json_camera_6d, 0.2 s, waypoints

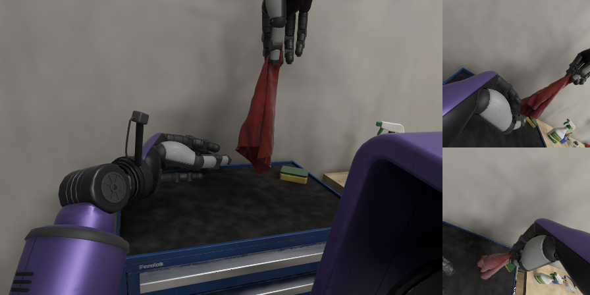R 148 -258 823, -4 98 19, -6 -19 98, 0, tips 26 73 218, 37 94 221, 7 89 220, -22 88 213, -48 91 191. L -14 20 752, 87 6 49, 45 31 -84, 36, tips 26 -50 218, 37 -113 219, 7 -113 219, -22 -114 213, -48 -117 191. Camera 431, 5 -95 -32
{"right": {"position": [0.148, -0.258, 0.823], "rotation": [-0.997, -0.033, -0.064, -0.057, -0.191, 0.980], "gripper": 0.000, "thumb": [0.026, 0.073, 0.218], "index": [0.037, 0.094, 0.221], "middle": [0.007, 0.089, 0.220], "ring": [-0.022, 0.088, 0.213], "little": [-0.048, 0.091, 0.191]}, "left": {"position": [-0.014, 0.020, 0.752], "rotation": [0.206, -0.949, -0.239, 0.452, 0.309, -0.837], "gripper": 0.036, "thumb": [0.026, -0.050, 0.218], "index": [0.037, -0.113, 0.219], "middle": [0.007, -0.113, 0.219], "ring": [-0.022, -0.114, 0.213], "little": [-0.048, -0.117, 0.191]}}

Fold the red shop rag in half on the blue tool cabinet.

{"right": {"position": [0.148, -0.259, 0.823], "rotation": [-0.997, -0.032, -0.064, -0.057, -0.191, 0.980], "gripper": 0.000, "thumb": [0.029, 0.099, 0.209], "index": [0.035, 0.076, 0.215], "middle": [0.008, 0.081, 0.216], "ring": [-0.022, 0.088, 0.213], "little": [-0.048, 0.092, 0.191]}, "left": {"position": [-0.014, 0.020, 0.752], "rotation": [0.206, -0.949, -0.239, 0.453, 0.309, -0.836], "gripper": 0.037, "thumb": [0.026, -0.051, 0.217], "index": [0.037, -0.113, 0.219], "middle": [0.007, -0.113, 0.219], "ring": [-0.022, -0.114, 0.213], "little": [-0.049, -0.117, 0.191]}}
